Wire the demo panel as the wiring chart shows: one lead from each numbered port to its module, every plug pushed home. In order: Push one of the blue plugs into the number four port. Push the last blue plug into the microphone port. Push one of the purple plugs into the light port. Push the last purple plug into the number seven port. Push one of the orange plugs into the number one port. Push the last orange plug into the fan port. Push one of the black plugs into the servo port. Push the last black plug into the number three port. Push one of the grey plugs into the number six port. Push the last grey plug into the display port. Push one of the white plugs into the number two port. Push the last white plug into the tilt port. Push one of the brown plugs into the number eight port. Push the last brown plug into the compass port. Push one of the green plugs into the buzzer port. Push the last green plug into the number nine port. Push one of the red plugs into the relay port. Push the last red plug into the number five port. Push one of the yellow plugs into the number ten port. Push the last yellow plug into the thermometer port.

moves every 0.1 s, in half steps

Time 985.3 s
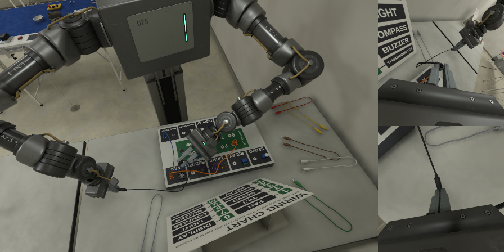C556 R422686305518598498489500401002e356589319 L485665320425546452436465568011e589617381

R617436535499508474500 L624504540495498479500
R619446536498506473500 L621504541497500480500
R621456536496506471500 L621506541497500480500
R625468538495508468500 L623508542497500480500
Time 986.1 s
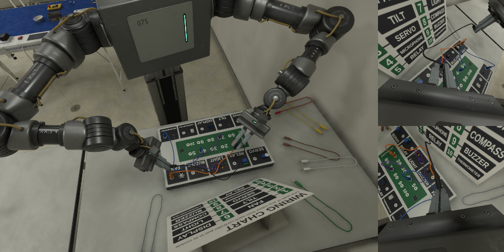C556 R474672321557581488478501402002e376595310 L537668338442564449428489568011e615600413

R629486537492508467500 L621512541501502481500
R617488535491506469500 L617516537501502481500
R600492530493506474500 L607524535502502484500
R572494519495504481500 L586530527501500486500
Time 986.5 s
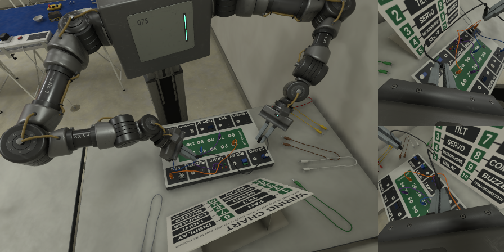C556 R498670328571568481474501403002e390608309 L561671345450571451428497569011e621595429

R545496511496502488500 L563532520502500490500
R522498504497502492500 L538528513500500494500
L519522505500500496500
L507514503
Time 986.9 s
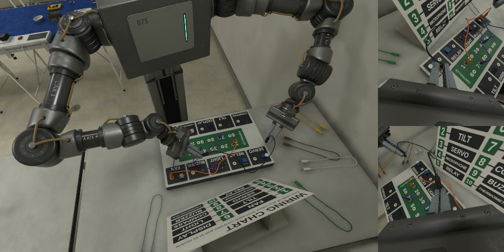C556 R502669329574564479473500404002e394613310 L568677348453573451428500569011e621596433

hold
hold
hold
L487502489
L473504475
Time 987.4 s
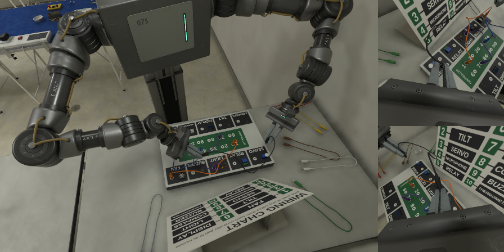C556 R502669329574564479473500404002e394613310 L567677347453573451428500569011e621596432

L460510461
L455516455e485510438
L465530463
L482542480
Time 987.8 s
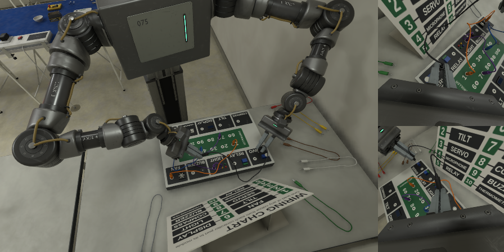C556 R502670328574564479473500404002e394613310 L559681339453573451428500569011e618599421

L493552495
L500552500
L500542500
L500530500
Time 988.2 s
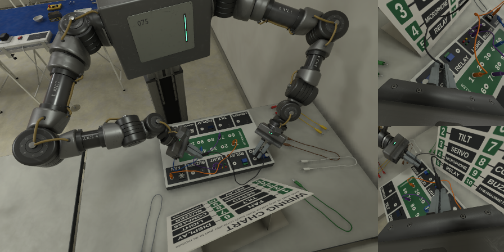C556 R502669329574564479473500404002e394613310 L558692338453573451428500569011e616605418

L499524502
L499526502
L500526500
L500522500502500501500
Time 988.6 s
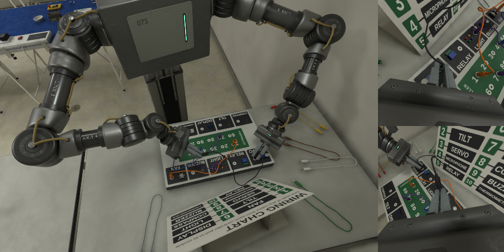C556 R502669329574564479473500404002e394613310 L558695338453573450428501569011e615608418

L500522500
L498512499
L500508500
L500502500
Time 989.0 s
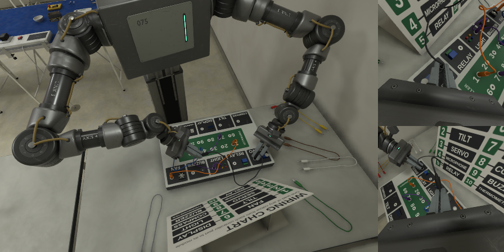C556 R502669329574564479473500404002e394613310 L558696338453573450428500569011e615608418

L500500500
hold
hold
L498500499500500500516
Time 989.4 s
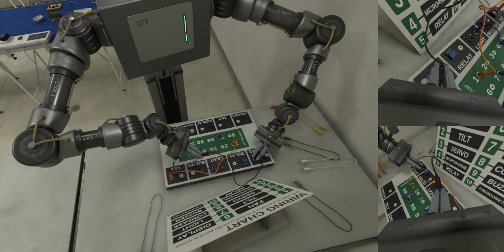C556 R502669329574564479473500404002e394613310 L558696338453573451428500569011e615608417

hold
hold
hold
L501498503
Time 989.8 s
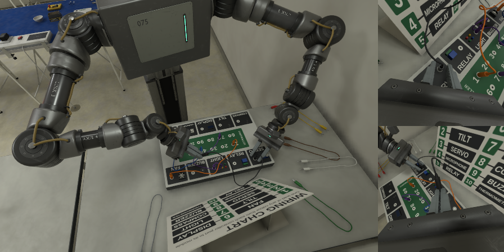C556 R502669328574564479473500404002e394613310 L558696338453573451428500569027e615608417

L505494504
L510486508501500498500
L517468517505500493500
L525450529511500489500
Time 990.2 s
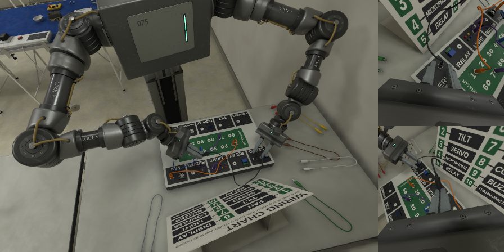C556 R502669328574564479473500404002e394613310 L561691341455576452428500569027e616605419

L533426536518498486500
L537408538524496483500e515416512
L530390533525492486500e511412511
L516384525522486493500e506416513
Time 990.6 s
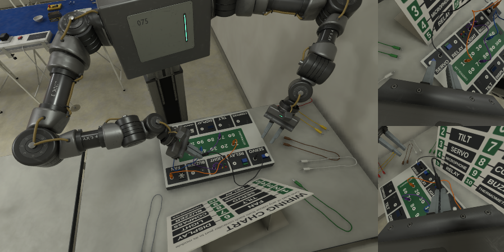C556 R502669328574564479473500404002e394613310 L568671348465586463425497566027e620589424

L490392515514478508500e506440517
L460404504507472522500e505462519
Re503490497 L425426499504470529500
L398446492504468534500
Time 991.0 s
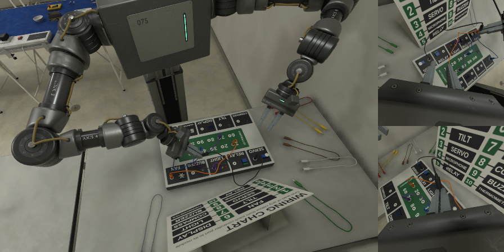C556 R502669329574564479473500404002e394613310 L557653349459582459415482549027e621580426

L379468485505468536500
L369480479504468538500
L369490473504470538500e476526424
L373498468506472539500
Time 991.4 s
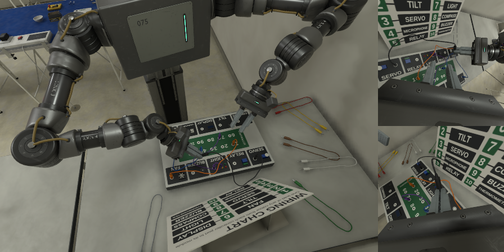C556 R502669328574564479473500404002e394612309 L530649344449571451414457527027e617585414

L385512464506476534500
L403526462505480530500
L430536464506486524500
L456542470504490517500
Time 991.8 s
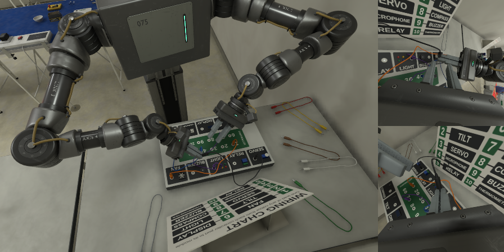C556 R502669328574564479473500404002e394612309 L512655336442563448422439514027e609596399

L480536479500494511500
L494528487
L500516494
hold
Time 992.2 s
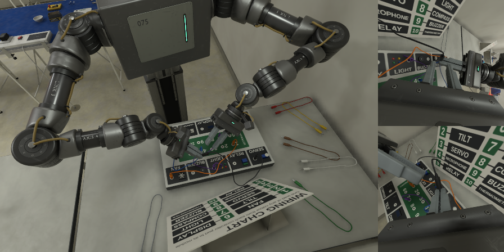C556 R502669329574564479473500404002e394612309 L510660334441560447424437513027e607603397

hold
hold
L496502494
L491508486
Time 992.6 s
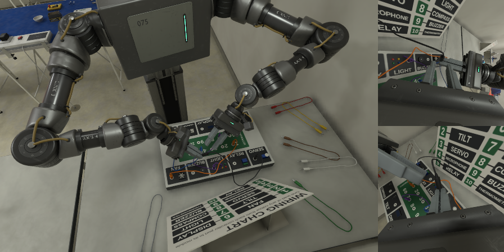C556 R502669329574564479473500404002e394612309 L509660333441560447424437513027e607603397

L483514476501500503500e482504476
L479516470e479506472
L481514471
L486512482
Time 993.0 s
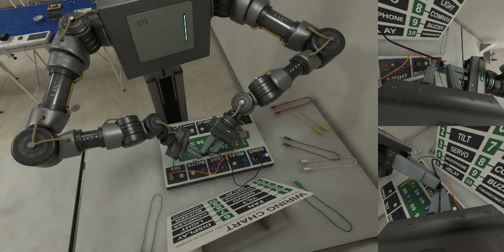C556 R502669328574564479473500404002e394612309 L505663327440560447424436513027e603605392

L493506491499498502500
hold
hold
L502498501500500500473
